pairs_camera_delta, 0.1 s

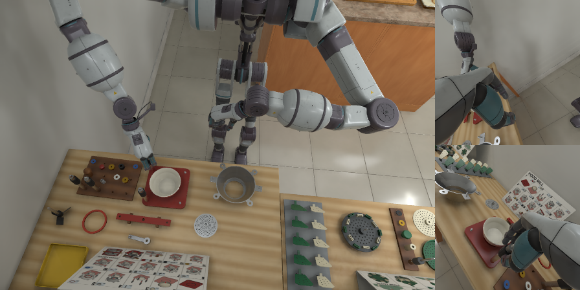R -289 58 1083, -3 49 87, 33 83 -45, 25, tips 20 34 153, 34 80 154, 8 78 154. L 14 -79 1100, -6 49 87, 99 14 -1, 23, tips 21 -28 153, 22 -88 154, 9 -54 93. Base. Camera 1113, 3 -50 -87

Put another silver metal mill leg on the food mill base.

R: position x=-1 y=+1 z=+2 rotation rx=+1.4 ry=-14.0 rz=-26.3 grip=-1 thumb thumb_x=+0 thumb_y=+1 thumb_z=+0 index index_x=+0 index_y=+1 index_z=+0 middle middle_x=+0 middle_y=+1 middle_z=+0 | L: position x=+0 y=+1 z=+2 rotation rx=+0.2 ry=+0.1 rz=+0.0 grip=+1 thumb thumb_x=+0 thumb_y=+0 thumb_z=+0 index index_x=+0 index_y=+0 index_z=+0 middle middle_x=+0 middle_y=+0 middle_z=+0 | base forward=+0 left=+0 turn_left=+0.0
